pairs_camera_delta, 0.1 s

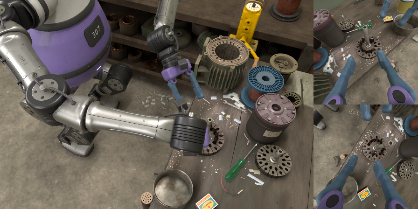R 97 98 760, 15 17 97, 99 -1 -15, 44. L 109 -17 864, 45 88 13, -78 47 -41, 58. Camera 794, -1 -59 -81

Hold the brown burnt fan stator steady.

R: position x=+16 y=+4 z=+12 rotation rx=+3.1 ry=+4.3 rz=+6.7 grip=-5 | L: position x=+9 y=+15 z=-4 rotation rx=-4.0 ry=+5.4 rz=-0.2 grip=-3
